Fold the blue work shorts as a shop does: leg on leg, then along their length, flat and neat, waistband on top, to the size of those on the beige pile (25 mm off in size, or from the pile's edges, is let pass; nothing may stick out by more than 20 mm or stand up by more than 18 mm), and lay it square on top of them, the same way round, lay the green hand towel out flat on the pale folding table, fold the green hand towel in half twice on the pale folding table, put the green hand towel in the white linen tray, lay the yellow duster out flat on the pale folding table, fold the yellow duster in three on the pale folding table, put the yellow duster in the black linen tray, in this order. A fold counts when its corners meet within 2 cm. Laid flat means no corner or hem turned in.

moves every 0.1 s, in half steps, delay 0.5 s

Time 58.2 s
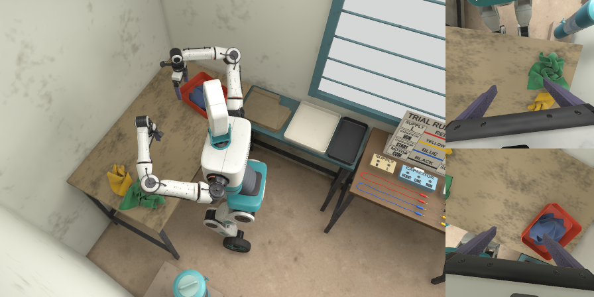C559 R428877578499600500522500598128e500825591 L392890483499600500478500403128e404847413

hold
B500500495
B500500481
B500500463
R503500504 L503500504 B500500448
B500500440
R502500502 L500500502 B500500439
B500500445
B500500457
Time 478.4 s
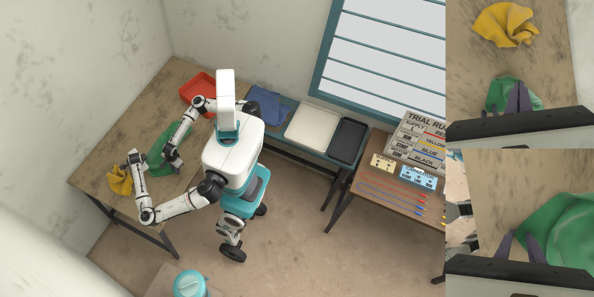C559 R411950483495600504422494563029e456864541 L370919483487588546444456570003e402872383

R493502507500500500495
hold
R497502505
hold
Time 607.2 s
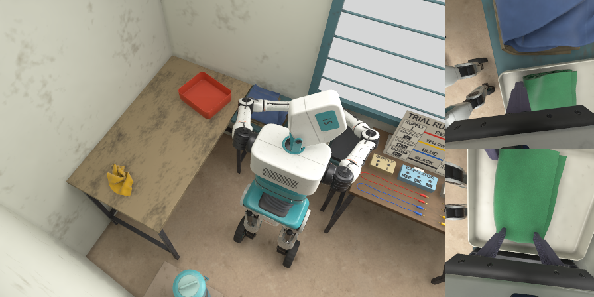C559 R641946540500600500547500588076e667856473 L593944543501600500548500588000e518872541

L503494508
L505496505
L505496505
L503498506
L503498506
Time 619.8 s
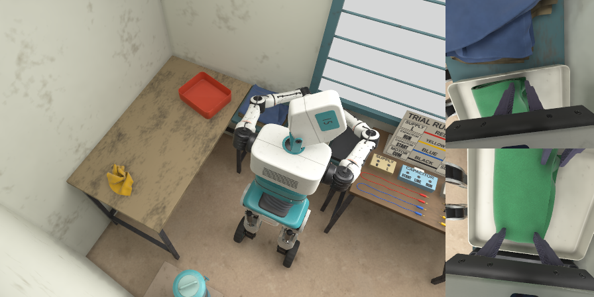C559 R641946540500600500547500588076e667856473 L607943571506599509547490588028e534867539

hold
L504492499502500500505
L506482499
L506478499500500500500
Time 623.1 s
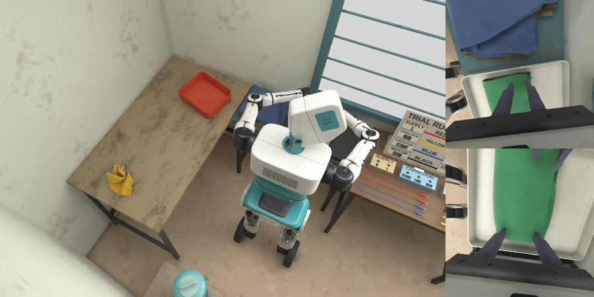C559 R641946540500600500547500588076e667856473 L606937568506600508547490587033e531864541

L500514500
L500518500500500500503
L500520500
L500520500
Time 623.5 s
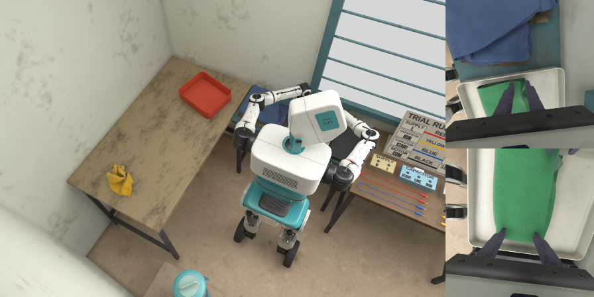C559 R641946540500600500547500588076e667856473 L605938573505600506548493588030e533864541

L500512500
L500504500500500500495
hold
hold
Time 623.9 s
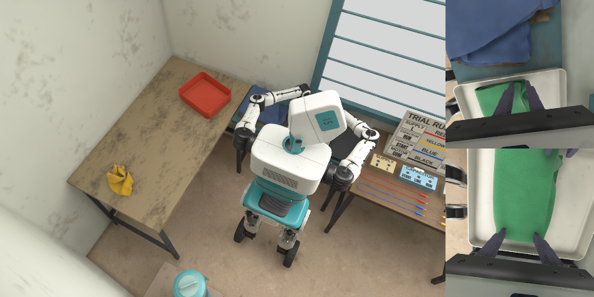C559 R641946540500600500547500588076e667856473 L605941573505600505548493588030e534865540

L500500500500500500505
hold
hold
L500500498500500500495
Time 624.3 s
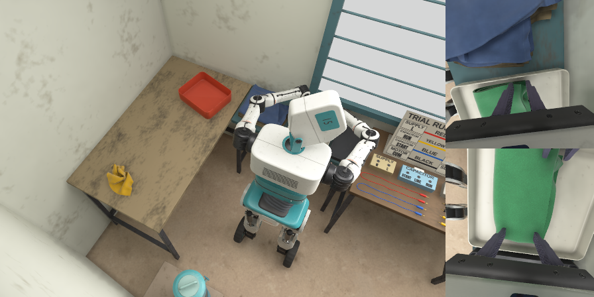C559 R641946540500600500547500588076e667856473 L605943573505600505548493588033e534866540

L500502498500500500490
L498502498
L498502498500500500496
L497500496
L497500496500500500494
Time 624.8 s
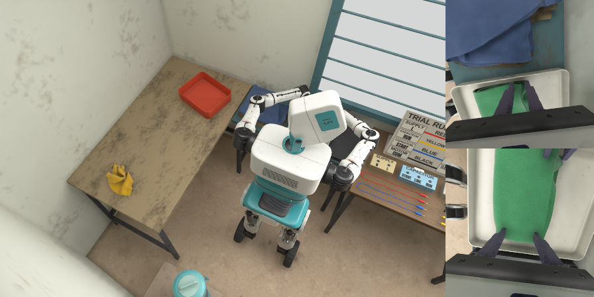C559 R641946540500600500547500588076e667856473 L605943573505600505548493588023e534866540

L497500496
L497502496498500502495
L499502496
L499500496498500500500
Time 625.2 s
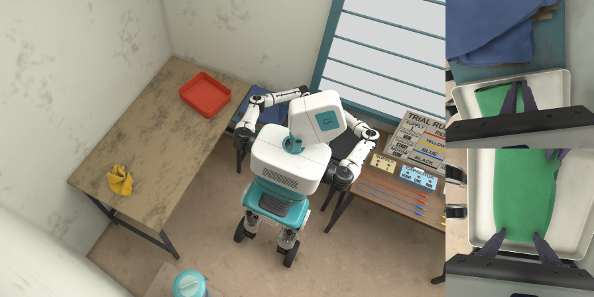C559 R641946540500600500547500588076e667856473 L604943572505600506548493588015e533866540

L498500498498500500500
hold
hold
hold
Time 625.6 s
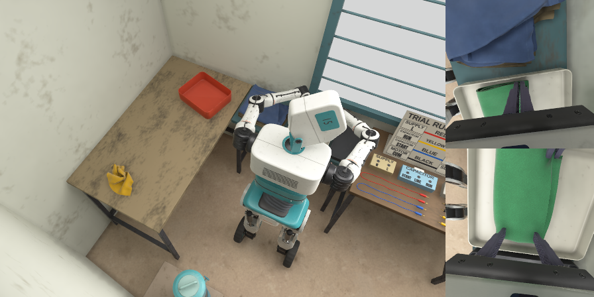C559 R641946540500600500547500588076e667856473 L604943571504600505548494588004e533866540

L502494502
L503488504
L503488506
L503492506
L505496505
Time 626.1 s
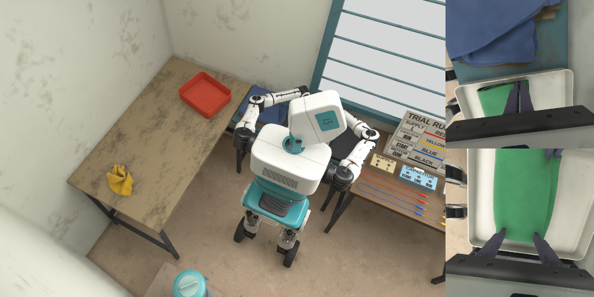C559 R641946540500600500547500588076e667856473 L604943571504600504548495588004e533866540

L505500505498500500500
L505502507496500503500
L505502507
L503502508498500500500
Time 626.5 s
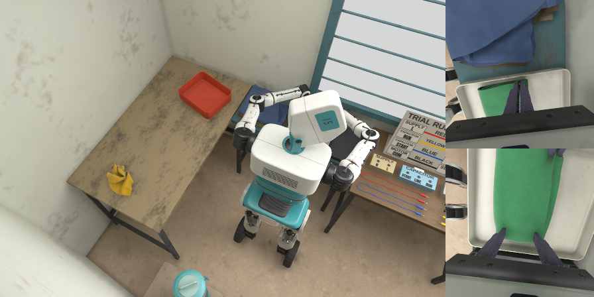C559 R641946540500600500547500588076e667856473 L604941572504600504548495588004e534865540

L503504508498500500500
hold
hold
hold
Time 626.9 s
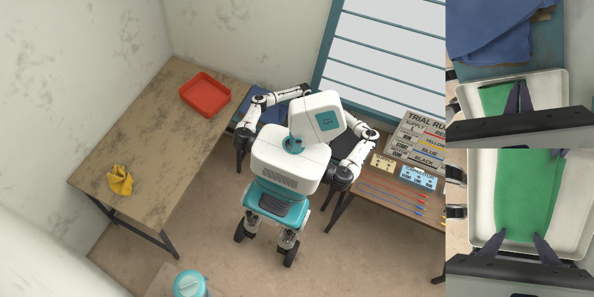C559 R641946540500600500547500588076e667856473 L605941573502600502548497588004e537865539

hold
L500506500
L500508502
L500508502
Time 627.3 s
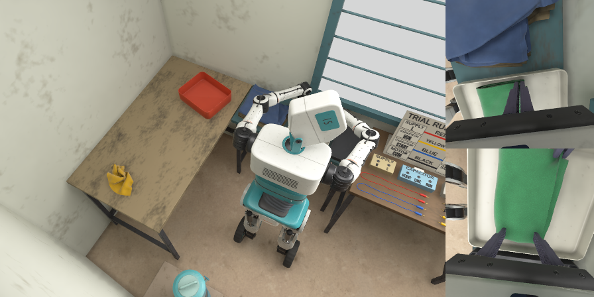C559 R641946540500600500547500588076e667856473 L605941574502600501548498588004e539865538

L500504502500500500515
L502502502502500500505
L503500504502500500514
L503498506504500497500
L503498508504500497520
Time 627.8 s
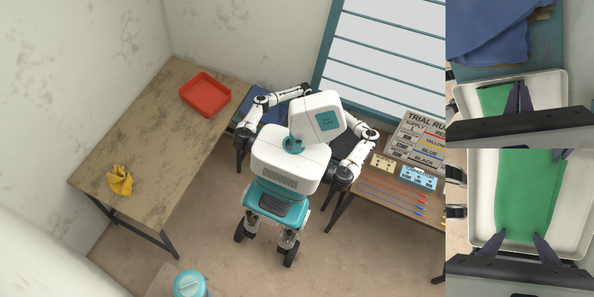C559 R641946540500600500547500588076e667856473 L605942574502600501548498588004e539865538

L503498508504500497500
L505496505504500497511
L505496505504500497500
L505494505504500499500
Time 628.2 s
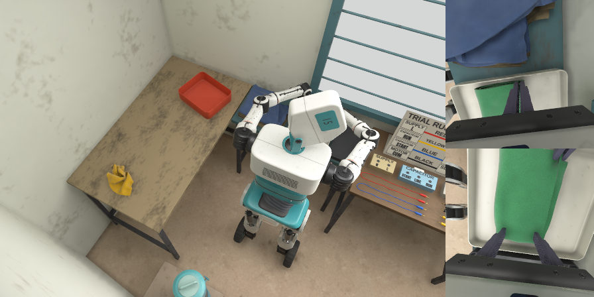C559 R641946540500600500547500588076e667856473 L606943575503600503548496588009e539865538

L504490501504500499500
L507486495504500497500e489490508
Re500494502 L508482489504500497500
L510478484504500497504
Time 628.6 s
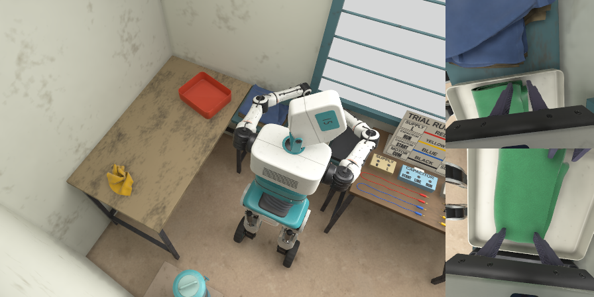C559 R641946540500600500547500588076e667856473 L607942576505600506548493588040e538865539

L511472478504500497500
L511472478504500499500
L508482485502500500500
hold
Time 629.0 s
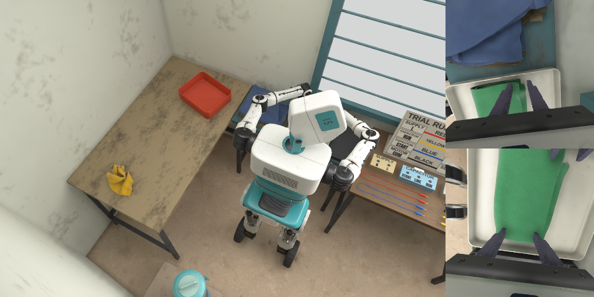C559 R641946540500600500547500588076e667855473 L608940576506599509547489587040e536864540

hold
hold
hold
hold
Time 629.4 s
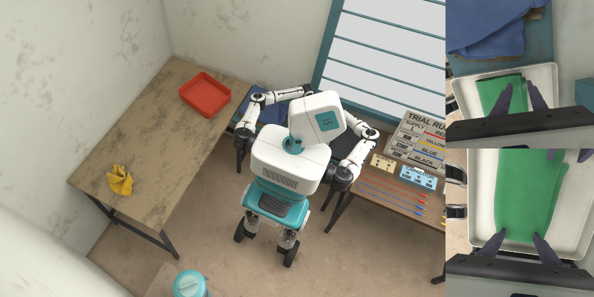C559 R641946540500600500547500588076e667855473 L610934572508599512547486587040e534862541

L484504490
L467508481
L458510476
L460510474
L462510475
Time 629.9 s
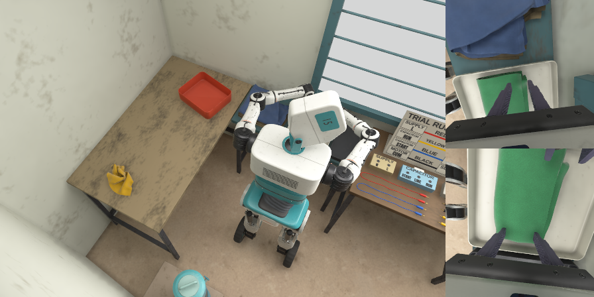C559 R641946540500600500547500588076e667855473 L610934571508599512547486587044e534862541

L466510477
L478508485
hold
L500500500
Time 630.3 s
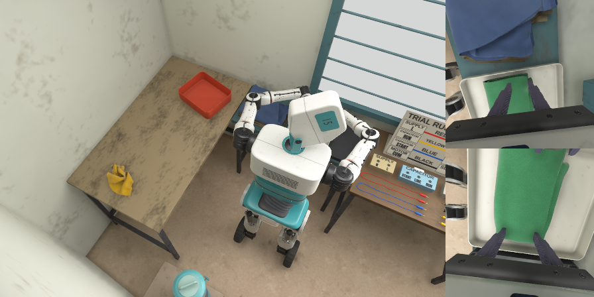C559 R641946540500600500547500588076e667855473 L603935567508599512547486587044e524864543

hold
L502500502500500500489
L515502506496500503500
L526502510492500503478
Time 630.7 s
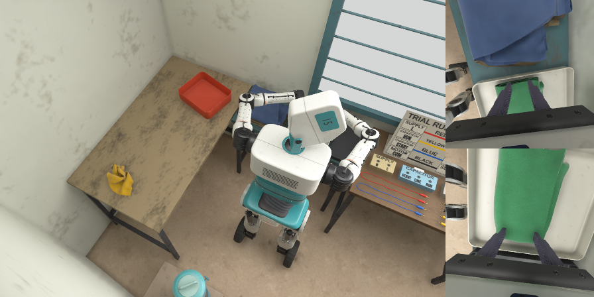C559 R641946540500600500547500588076e667855473 L597937563508599512547486587044e519865543

L530504512492500503500
L526506512493500505469
L522506511493500505500
L520506511492500503489
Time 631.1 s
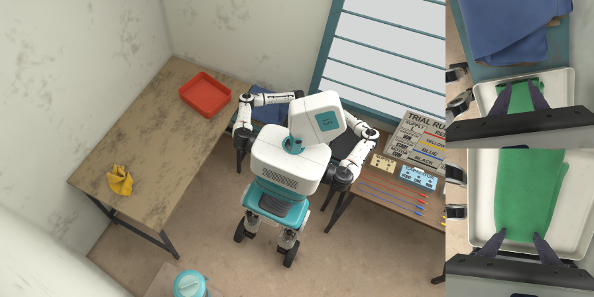C559 R641946540500600500547500588076e667855473 L598937564507599511547487587044e521865543

L516508514492500503500
L514510512494500503500
L512512512496500503500
L508514515
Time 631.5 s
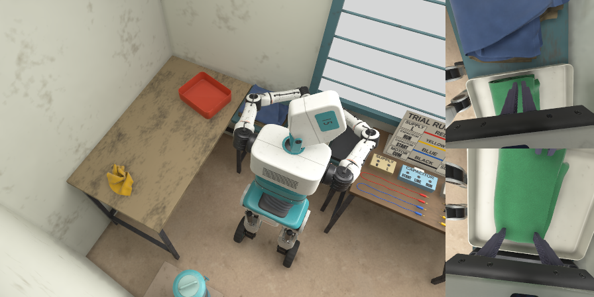C559 R641946540500600500547500588076e667855473 L604938566503600504548495588011e531865541

L506514513
L506516511
L505512509
L503508510
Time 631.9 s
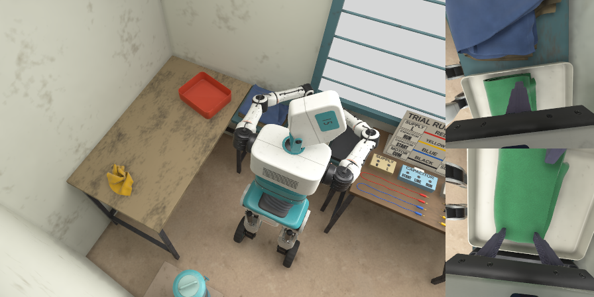C559 R641946540500600500547500588076e667855473 L607940569501600499548500588000e539864538

L503506510
L503506510
L501506508
L499504506
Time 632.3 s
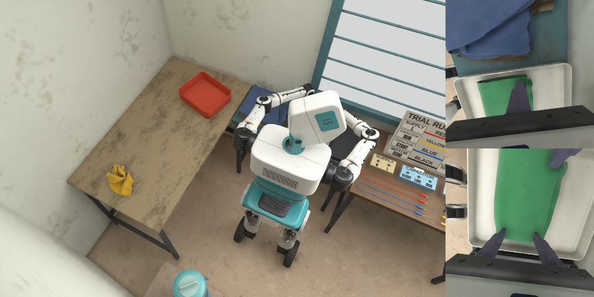C559 R641946540500600500547500588076e667855473 L609943571501600499548500588000e543865537

L499506504
L499506504
L498506502
hold
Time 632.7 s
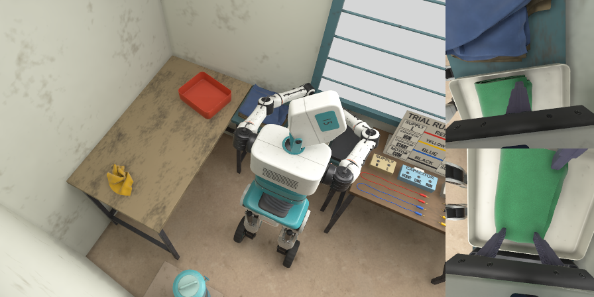C559 R641946540500600500547500588076e667855473 L609944573501600499548500588000e545865536

L498504502
hold
hold
hold
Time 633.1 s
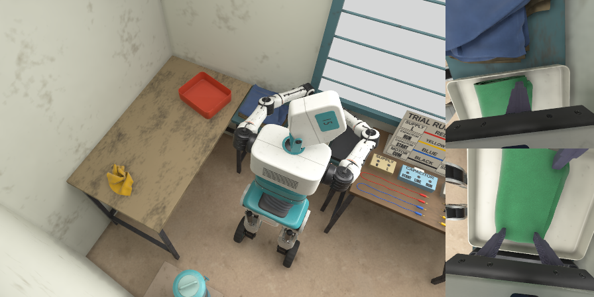C559 R641946540500600500547500588076e667855473 L609945573501600499548500588000e546865535

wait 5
L500498502
L500494502
L500490500
L500486500502500500515
L502482502506500497500e481488511
L504480499509500495529
L503476495509500495500
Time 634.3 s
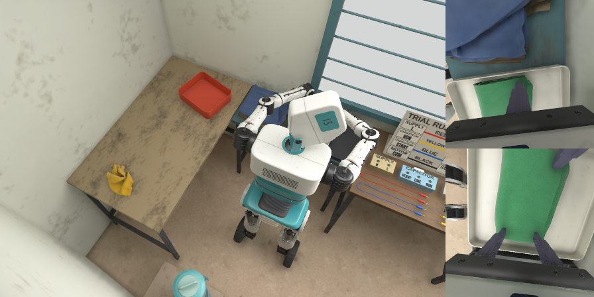C559 R641946540500600501547500588076e667855473 L609944574501600499548500588000e546865535

L505474493509500495521
L507470491511500494500
L506472489509500495500
L503482491
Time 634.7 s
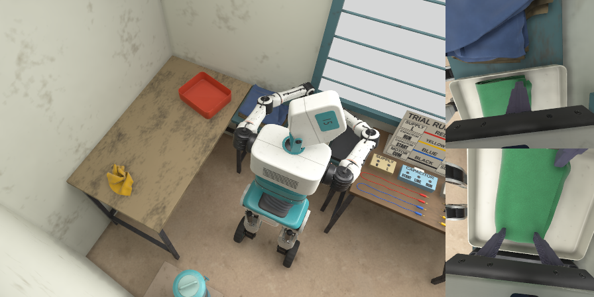C559 R641946540500600500547500588076e667855473 L609941574502600502548497588012e541863538

L502494498
L502500500500500500500
hold
hold
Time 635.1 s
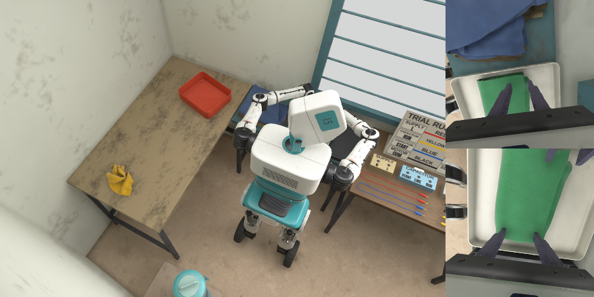C559 R641946540500600500547500588076e667855473 L610935572507599511547487587044e535862541

R500490498
R500476498
R498464498
R496454499
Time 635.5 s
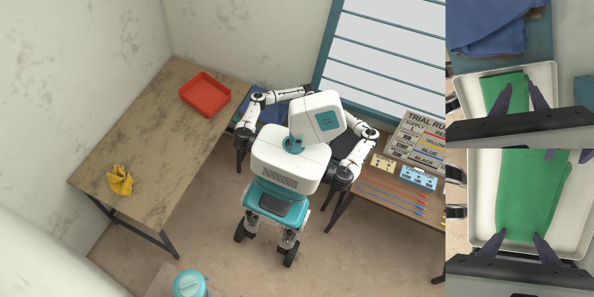C559 R641946540500600500547500588076e667855473 L611933571508599512547486587044e535862541

R492446499
R490438498
R483428494
R479420493
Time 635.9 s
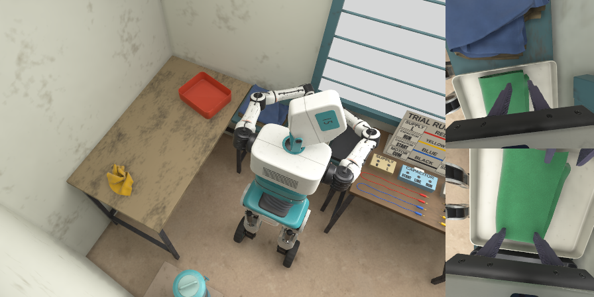C559 R641942540500600500547500588076e668852473 L610934571508599512547486587044e535862541

R474410492e502450500
R474410492
R483442494
R493482497
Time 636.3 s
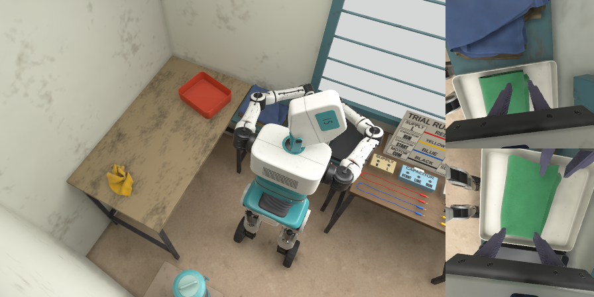C559 R639930539500600501547500588076e670846472 L610934571508599512547486587044e535862541

R500500500
hold
hold
hold
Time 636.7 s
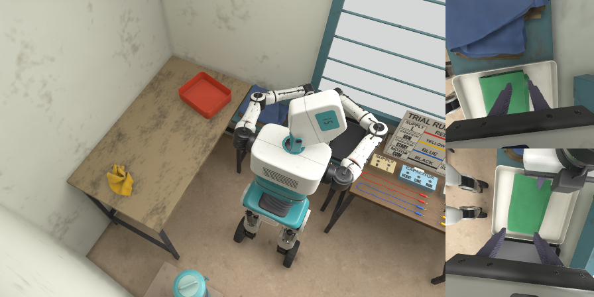C559 R634911538500600501547499588076e670837472 L610933571508599512547486587044e535862541

R500504500
R500506500
hold
hold
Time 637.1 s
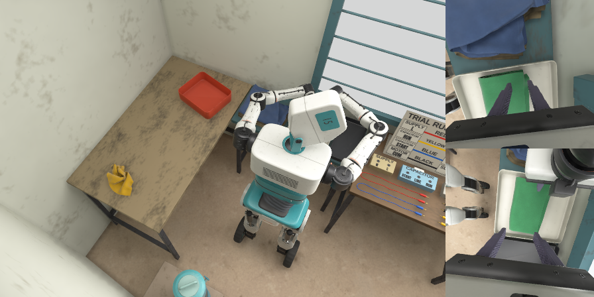C559 R634910538500600500547500588076e670837472 L610934571508599512547486587044e535862541

L498500498500500500506
L487494484
L477488465500500500511
L473486457
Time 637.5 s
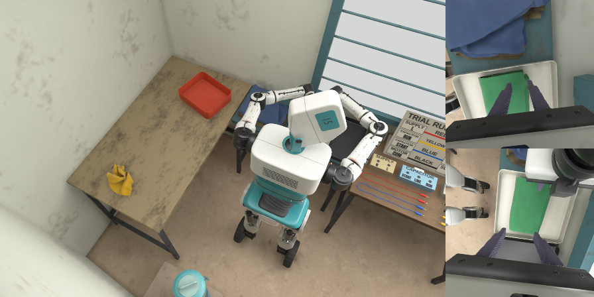C559 R634911538500600500547500588076e670837472 L610934571508599512547486587044e535862541

L473486457500500500511
L473486457
L476488461e471494506
L484492476
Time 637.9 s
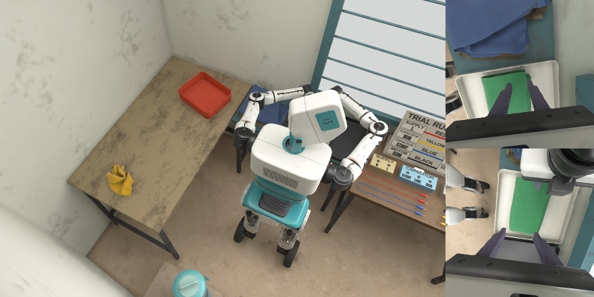C559 R634911538500600500547500588076e670837472 L608932568508599512547486587049e530862542

hold
hold
L500502500
L500494498
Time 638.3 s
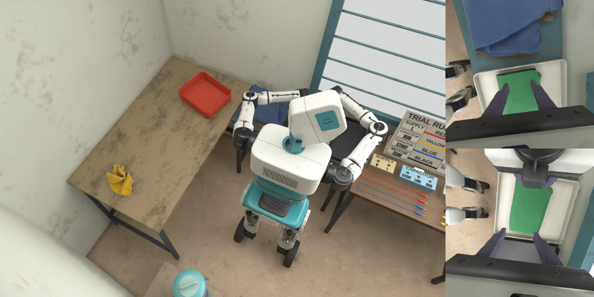C559 R634911538500600500547500588076e670838472 L602929559508599513547485587060e523861544

L495464491
L491432483
L489428481
R502500498502500500493 L489446481498500500503
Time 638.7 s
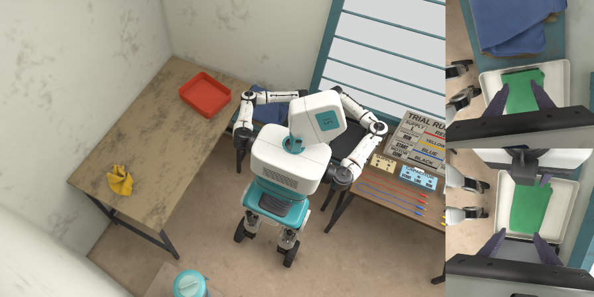C559 R634911538500600500547500588076e670838472 L602929558508599512547486587060e522861544

R505502493504500497500 L491466483500500500500
R508500485507500495487 L492482485502500500495
R511500468511500494500 L492490489
R517502451512498496493 L492492489500500500490
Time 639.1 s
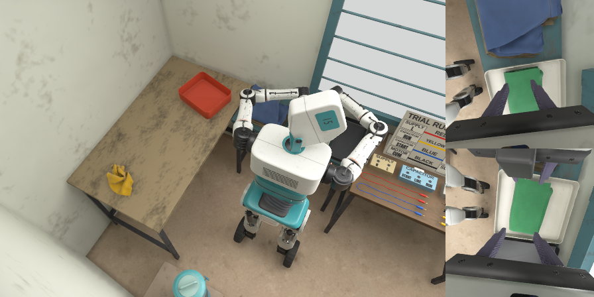C559 R634911538500600500547500588076e670837472 L600917555508599512547485587060e520857545

R523502436510498497500 L492494489502500500500
R527502425509500495494e549488434 L491496493502500500497
R529504413509500495500 L489498496502498500500
R529504411507500495500 L491498497
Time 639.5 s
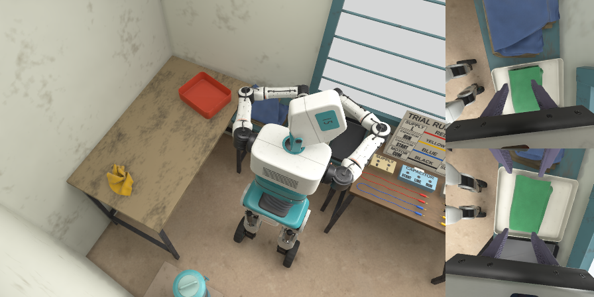C559 R635911534503600506547494588063e675837467 L598912552509599513547484587063e518855546

R518502443
R505502481
R500502500498500500500
L500500500
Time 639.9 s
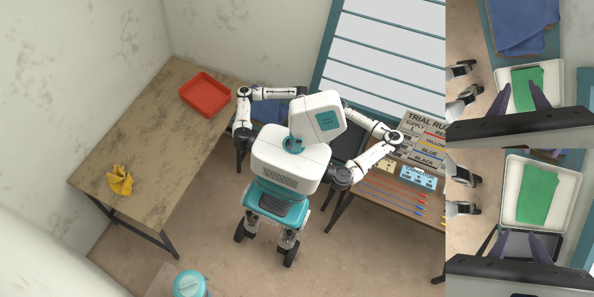C559 R641912518507599514546484587050e686835452 L596911550509599515546483587050e516855546

hold
hold
L500500498
hold
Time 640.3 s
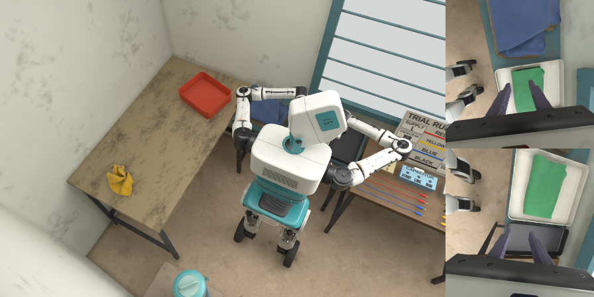C559 R643912511508598516546482587050e689835446 L596911550509599515546483587050e516855546

hold
hold
B500500502
B498500506
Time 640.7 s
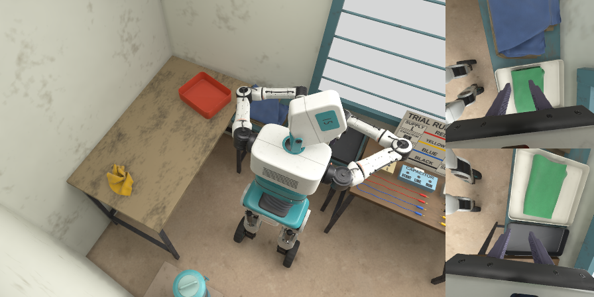C559 R643912511508598516546482587050e689835446 L596911550509599515546483587050e516854546

B496500513
B494500520
B493500527
R498494500 L498494500 B491500533
B489499539
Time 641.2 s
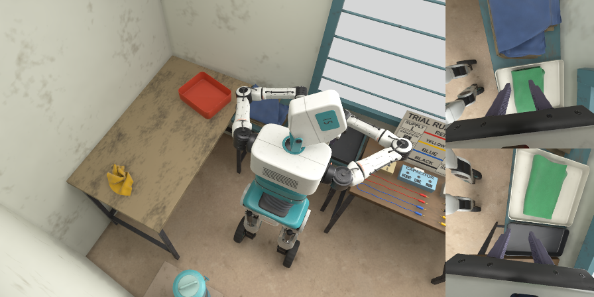C559 R643912511507598516545483588050e689835447 L595911550509599515545483587050e515855545

L498498500 B487499545
R500500500 B485499551
B484500556
B483499561
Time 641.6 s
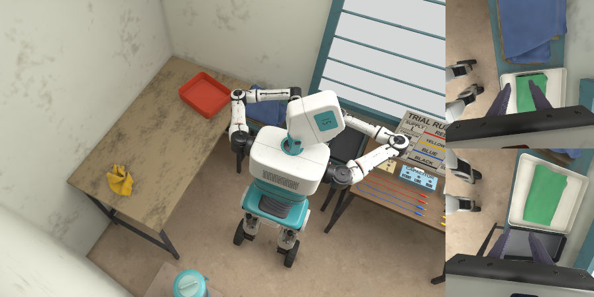C559 R635912515506598516538483591050e686835454 L584911549508599515539483591050e505854539

B482499566
R500500500 B481499570
B479499574
L498500498 B478498577
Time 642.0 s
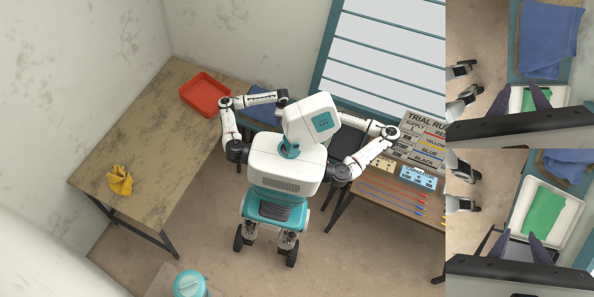C559 R619912519504598517524483595050e678835467 L563910546505599516524483595050e487854523

B478498579
B477498581
L500500502 B477498583
B477498584
